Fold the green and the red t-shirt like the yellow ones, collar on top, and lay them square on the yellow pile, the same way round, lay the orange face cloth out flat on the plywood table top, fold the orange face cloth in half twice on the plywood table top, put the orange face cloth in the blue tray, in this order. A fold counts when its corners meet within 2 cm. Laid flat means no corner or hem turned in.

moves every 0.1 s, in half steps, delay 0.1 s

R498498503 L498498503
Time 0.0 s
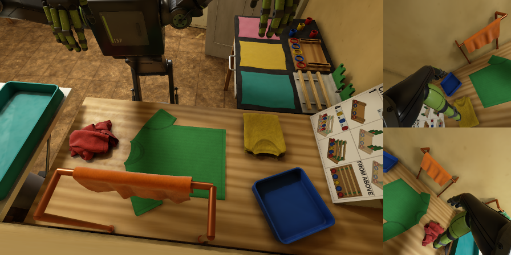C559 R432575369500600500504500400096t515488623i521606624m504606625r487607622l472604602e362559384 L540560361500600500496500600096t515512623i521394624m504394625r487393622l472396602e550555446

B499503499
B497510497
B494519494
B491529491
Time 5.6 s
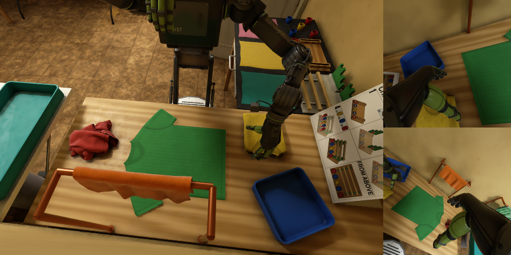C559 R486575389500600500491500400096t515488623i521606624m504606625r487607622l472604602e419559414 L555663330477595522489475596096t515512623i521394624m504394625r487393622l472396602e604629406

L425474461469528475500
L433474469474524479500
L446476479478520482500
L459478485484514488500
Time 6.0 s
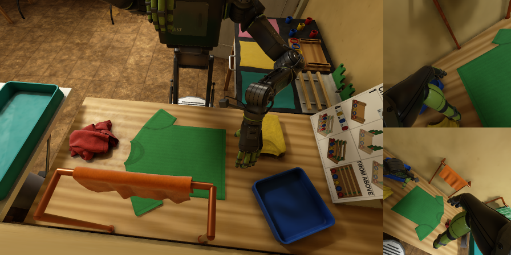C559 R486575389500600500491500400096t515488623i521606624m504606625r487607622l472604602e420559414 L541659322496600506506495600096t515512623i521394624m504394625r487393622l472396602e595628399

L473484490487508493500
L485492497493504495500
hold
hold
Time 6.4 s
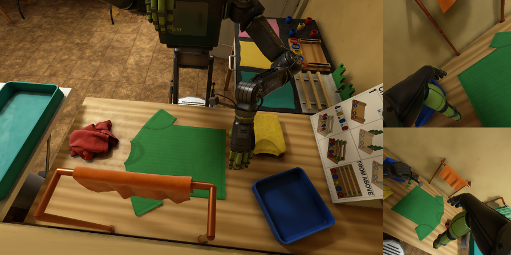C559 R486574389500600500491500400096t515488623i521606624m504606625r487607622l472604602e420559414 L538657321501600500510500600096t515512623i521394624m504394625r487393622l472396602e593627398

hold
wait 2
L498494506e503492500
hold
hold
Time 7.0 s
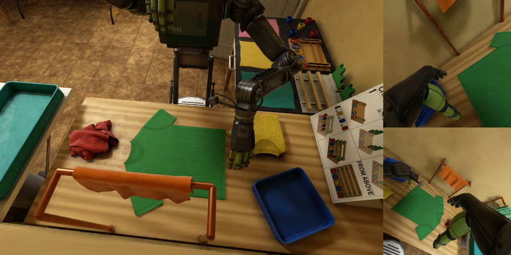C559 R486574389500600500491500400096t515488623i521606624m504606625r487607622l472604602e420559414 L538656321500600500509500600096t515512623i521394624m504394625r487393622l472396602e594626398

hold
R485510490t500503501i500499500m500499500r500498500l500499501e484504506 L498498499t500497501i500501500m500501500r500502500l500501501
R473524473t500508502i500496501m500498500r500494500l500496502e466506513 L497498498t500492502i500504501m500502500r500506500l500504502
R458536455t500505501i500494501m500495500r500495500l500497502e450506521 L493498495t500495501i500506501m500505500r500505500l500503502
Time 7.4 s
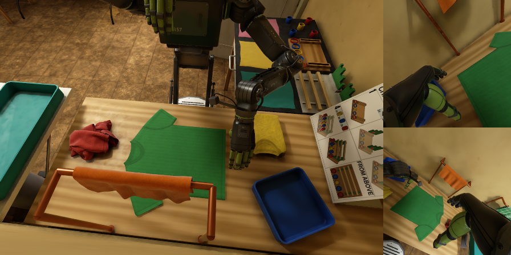C559 R484577386500600500491500400096t515491624i521604625m504605625r488604622l472603603e416559415 L538657321500600500509500600096t515509624i521396625m504395625r488396622l472397603e593627397

R450546442t500506501i500492501m500489500r500495500l500494503e444508524 L492500494t500494501i500508501m500511500r500505500l500506503
R447556440t500504500m500495500r500495500l500495503e449526510 L493502493t500496500m500505500r500505500l500505503
R449562441t500504500i500495500m500491500r500490500l500495503e455542497 L495504494t500496500i500505500m500509500r500505500l501505503
R454564445t500503500i500496500m500495500r500495500l500498501 L496506495t500497500i500504500m500505500r500505500l500502501
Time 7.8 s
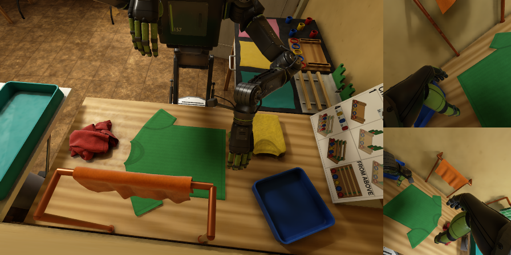C559 R473589372500600501491501400084t515498625i521595626m504597625r488596622l472597606e405564418 L537658319500600500510500600083t515502625i521405626m504403625r488402622l472403606e591627396

R456562449t500508500i500496500m500490500r500495500l501496502 L496508495t500492500i500504500m500510500r500510500l500504502
R456564449t500508500i500496500m500495500r500495500 L496510495t500495500i500504500m500505500r500505500l500502501
R455564446t500508500i500491500m500495500l501493502 L496512495t500492500i500509500m500505500r500505500l501507502
R455566446t500502500i500496500m500495500r500495500 L497512493t500497500i500504500m500505500r500505500l501504501
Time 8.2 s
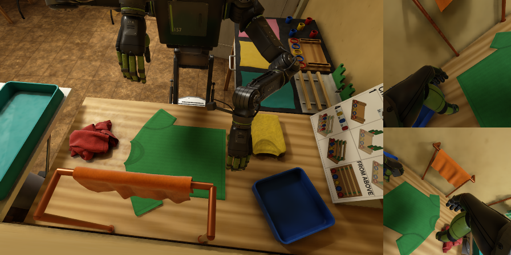C559 R463604360500600501491501400068t515506625i521589626m504588625r488589622l473592608e398575416 L536660317500600500509500600070t515496625i521411626m504412625r488410622l472408608e590628396

R458570448t500503500i500492500m500495500r500495500l500493501 L497512493t500492500i500508500m500505500l500507501
R462572450i500496500m500495500r500495500l500494500e482540497 L496514492t500497500i500504500m500505500r500505500l500506500
R463574452t500508500m500495500r500495500l500495500 L497516490t500492500m500505500r500505500l500506500
R465572453t500508500i500495500m500495500r500495500l500495500 L497516493t500498500i500505500m500505500r500505500l500505500
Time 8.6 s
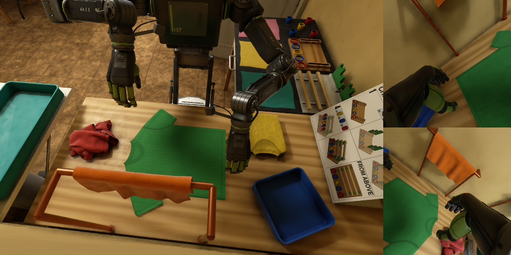C559 R454620348500600501491501400058t515509625i521583626m504582625r488584622l473583609e393584416 L535664315500600500509500600057t515490625i521417626m504418625r488416622l473416609e588629395

R467574454t500508500m500495500r500495500l500495500 L497518493t500492500m500505500r500505500l500506500
R467576454t500503500i500495500m500495500r500495500 L497522493499500502500t500497500i500505500m500505500r500505500
R468580455t500504500i500495500m500495500r500495500l500496500 L497524493t500497500i500505500m500505500r500505500l500504500
R470584459t500504500i500495500r500495500e500538493 L496522492t500496500i500505500r500505500
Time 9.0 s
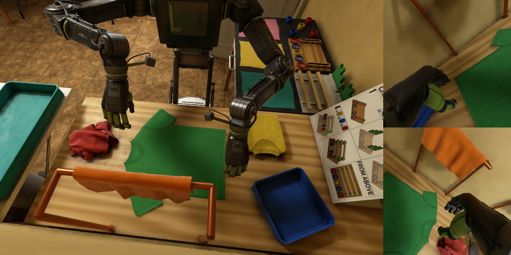C559 R447637338500600501491501400045t515516625i521577626m504576625r488578622l473578609e392594414 L535669313500600500510500600045t515484625i521423626m504424625r488422622l473422609e587631395

R475584460t500507499r500496500l500497500e503538492 L496522492500500500500t500495499m500501500r500504500l500502500
R477584459t500503500i500498500m500498500e513540485 L496524492t501485497i500507499m500504499r500503500
R479586458t500505499i500496499m500498499r500498500 L497526493t500498500i500502500m500501500l500502500e488506496
R477586459t500499500i500499500m500499500 L497528493t500495499i500504499m500503499
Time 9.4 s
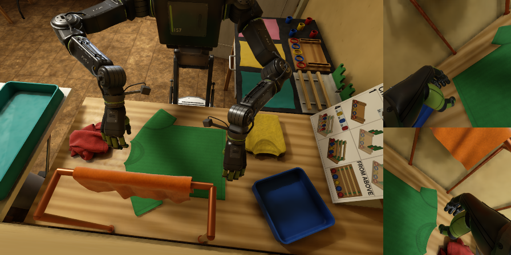C559 R441657328500600501491501400036t515522624i521573625m504573625r488574622l473575609e394602412 L534675311500600501510499600030t516474623i521430625m504428625r488427622l473424609e584633395

R480584463t500499500 L496526492t499505501i500498500m500500501
R482592470 L496538495
R487588471 L497540493
R487590473 L499548494
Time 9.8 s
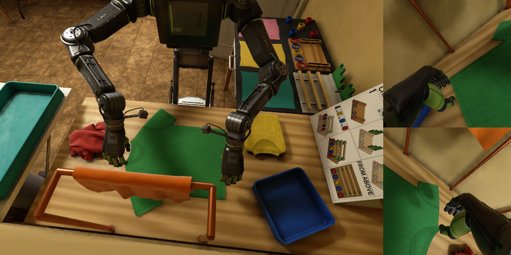C559 R437677320500600501491501400037t515521624i521572626m504573625r488573622l473575609e398613409 L533683308500600501510500600035t515478624i521428625m504428626r488427622l473425609e581635395

R490588476 L498554496
R493572483 L499546494
R495548489 L498532496
R496522495 L500514500
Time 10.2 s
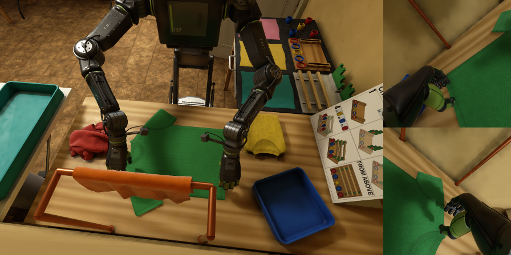C559 R435693316500600501491501400037t515521624i521572626m504573625r488573622l473575609e404622407 L532693307500600501510499600036t515479624i521428625m504428626r488427622l473425609e578639395

R500504500 L500502503
hold
hold
hold
hold
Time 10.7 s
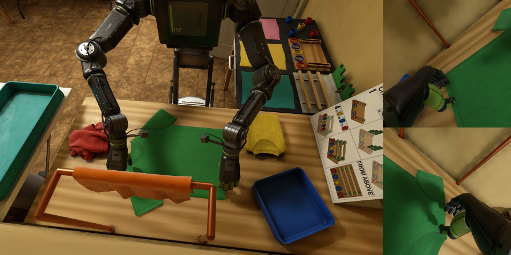C559 R435694316500600500491500400037t515521624i521572626m504573625r488573622l473575609e405622406 L532694307500600500510500600036t515479624i521428625m504428626r488427622l473425609e577639395

R500496503
R502494504
hold
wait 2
R500504503e506498499 L502504501
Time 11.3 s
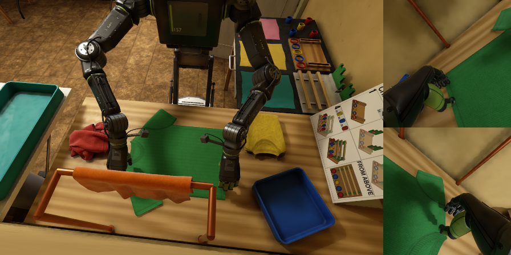C559 R435693316500600500491500400037t515521624i521572626m504573625r488573622l473575609e405622406 L532694307500600500510500600036t515479624i521428625m504428626r488427622l473425609e577639395

R500510503e509500494 L503510500
R502514501 L503512500
R502514501498500499500 L502512501
hold
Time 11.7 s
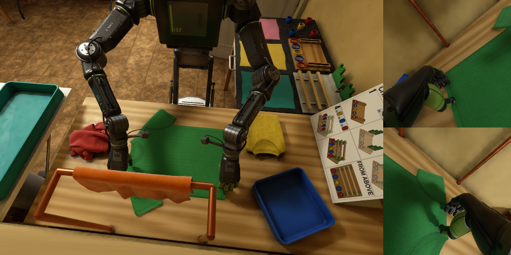C559 R435696316500600500491500400037t515521624i521572626m504573625r488573622l473575609e406623406 L533696306500600500510500600036t515479624i521428625m504428626r488427622l473425609e577640395

R499500504 L500500503
hold
hold
hold
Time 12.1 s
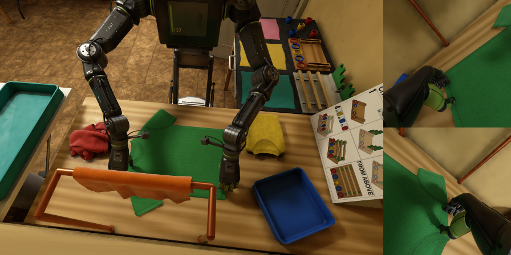C559 R435697316500600500491500400037t515521624i521572626m504573625r488573622l473575609e405623406 L533697306500600500510500600036t515479624i521428625m504428626r488427622l473425609e576641395

hold
L502498501
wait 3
R500498503 L500498503
R500500503 L500500503
R500504503 L500504503
R500504503 L500506503
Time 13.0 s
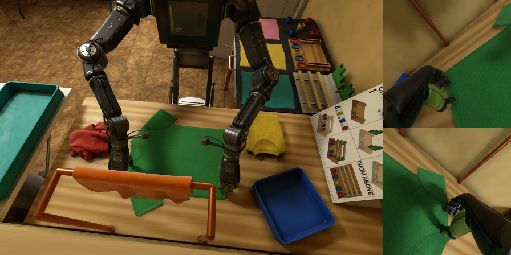C559 R435698316500600500491500400037t515521624i521572626m504573625r488573622l473575609e406623406 L533698306500600500510500600036t515479624i521428625m504428626r488427622l473425609e576641395

R500504503 L500504503
R500504503 L500504503
R500506503 L500506503m500500499
R500508503
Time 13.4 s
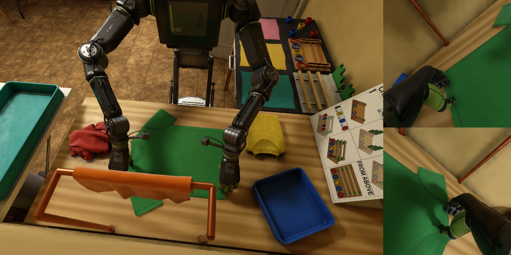C559 R435698316500600499491499400037t515521624i521572626m504573625r488573622l473575609e406624406 L533698306500600500510500600036t515479624i521428625m504428625r488427622l473425609e576641395

hold
Rt500501500
hold
Lm499500501
hold
Rt500503500i500498500m500499500r500494500l500494500 Lt500496499i500501500r500505500l500505500
R500506503t501510498i500494499m500497499 L500506503t501489498i500505499m500502499r500506500
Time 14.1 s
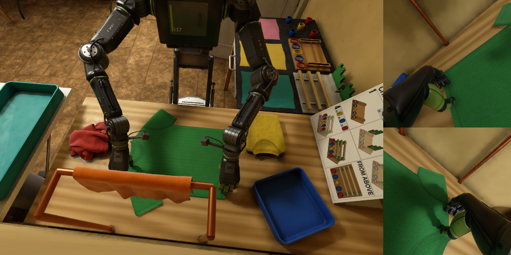C559 R435698316501600499491500400037t515521624i521572626m504573625r488573622l473575609e406624406 L533698306500600500510500600036t515479624i521428625m504428625r488427622l473425609e576641395

Rt501516497i500491498m500496499 Lt502482496i500509499m501504499
Rt501516497i500492498m500496499r500497500l500497500 L502506504t502484496l500502500
Rt501516496i500491498m500495499r500498500l500497500 L502506504t502483495i500510498m500505499r500502500l500502500
R501504506t501510497m500495499r500497500l500496500 Lt500490497m500505499r500503500l500504500
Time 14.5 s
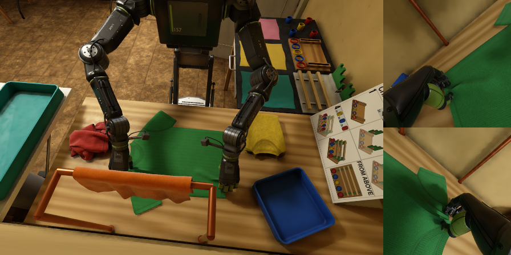C559 R435699315501600499491499400016t516535622i521564624m504568624r488566622l473569609e406624406 L533699306500600500510500600013t517462620i521436624m504432624r488433622l472430609e576641395

R499504504t500503499i500496500r500496500l500496500 Lt500497500i500504499m500503500r500504500
R499504504t499496502i500499501m500499501r500496500l500496500 Lt499504502i500500501m500501501r500504500l500504500
R499506504t499494502i500501501 L502506504t499507503i500499501r500503500l500503500
Rt499494502r500498500l500498500 Lt499508503i500498501m500500501r500503500l500503500
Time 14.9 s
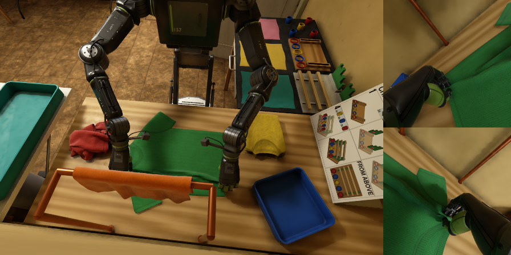C559 R435699315501600499491499400008t516539621i521560624m504564624r488562622l473564609e406624406 L533699306499600500510500600006t516458620i521439624m504436623r488437622l472435609e575641395

Rt500495502i500502501m500500501r500498500l500498500 Lt499507502m500499501
Rt500495502 Lt499506502i500497501
R499508504i500502501 Lm500499501
Rt499494502i500503501r500502500l500503500 Lt500505502i500496502r500498500l500498500
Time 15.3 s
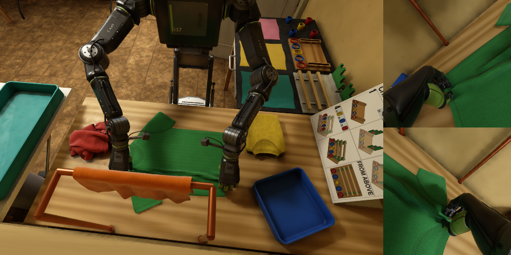C559 R435698315501600499491499400012t516535623i521560624m504564625r488560622l472561609e407625406 L533699306499600499510501600013t515465623i521439624m504436624r488439622l472437609e575641395

Rt500497501i500502501r500499500l500499500 Lt500503501i500496501m500498501r500499500l500499500
Rt500502500i500499500m500499500l500499500 Lt500497500i500500501m500499501
Ri500499500 Lt501490497i500503499m500501500r500501500l500502500
R501508506t500501500 L502508504
Rt500505499i500497500m500498500r500499500l500499500 Lt501487495i500506498m500503499r500502500
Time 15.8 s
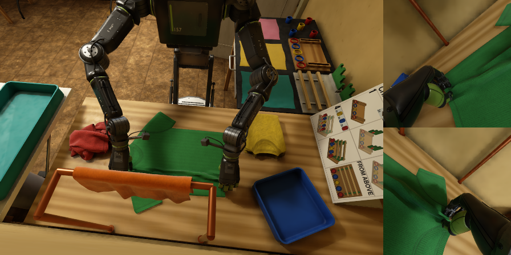C559 R436698315501600499491499400010t515536623i521560624m504563625r488559622l472561609e407624406 L533699306499600499510501600006t516459621i521440624m504437624r488439622l472437609e575641395

R499506504t501509497i500495498m500497499 Lt501491497i500506499m500503500
Rt502516494i500491497m500495498 Lt502485494i500509497m500505499
Rt502517493i500490496m500495498r500499500l500499500 Lt502484493i500511496l500501500
Rt502519491i499489496m500495498 Lt502483492i500512496m500505499r500502500l500502500
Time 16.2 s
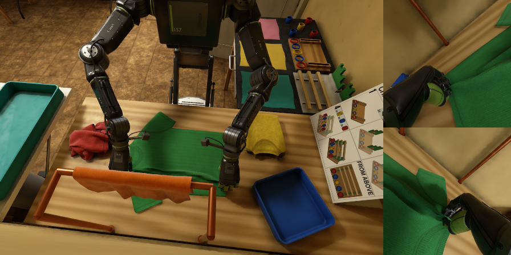C559 R435699315501600499491499400002t516542621i521558624m504560624r488558622l472560609e407625406 L533699306499600499510501600000t516455620i521441624m504440623r488440622l472438609e575641395

R501506506t502520491i499488496m500495498l500499500
Ri499487496r500499500l500499500 Lt502483492i499513496m500505499r500502500l501502500
R499508504m500494498 Lt502482491i499514495r500502500l501502500
Rt503521490i500486495r500498500l500498500 Lm500505498
R499508504i500486495 Lt502482491i499515495r500502500l500502500
Ri499485495m501493498r500498500
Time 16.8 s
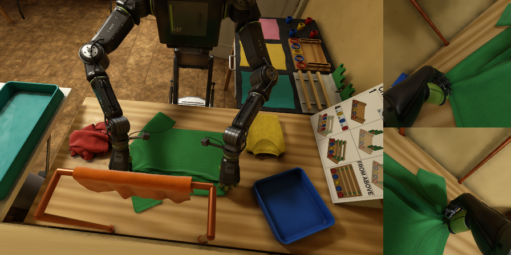C559 R435699315501600499491499400001t516542622i521558624m504559624r488556622l472558609e407625406 L533699306499600499509501600000t517454621i522441624m504443623r488444622l473442609e575641395

Rl500499500 Lt502481491
Rt502522489i499485494 Lm500505498r500501500l500501500
Rt503523489i500485494m500493498r500499500l500498500 Li499515494
Lt502480490i499516494l500501500
